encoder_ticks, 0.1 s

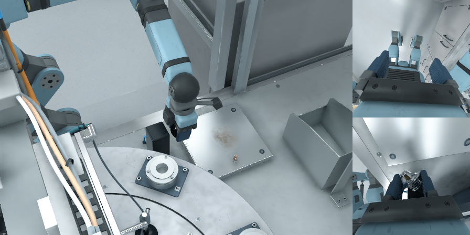R joints 90 -5 107 98 89 73 -92, 458 -649 900, -7 0 -100, 0 -100 0, 43. L joints 102 12 -68 103 -72 110 -84, 432 -18 1259, 0 0 -100, 0 -100 0, 94. Torso joints 281. Camera 125 -1321 1928, 27 55 -79, 91 -42 1
3067,1989,3263,3160,3058,2882,1005,43,3204,2186,1270,3222,1224,3302,1096,94,281

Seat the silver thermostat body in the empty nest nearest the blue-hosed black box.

3100,2013,3280,3181,3137,2870,948,33,3204,2186,1271,3222,1224,3302,1096,94,281
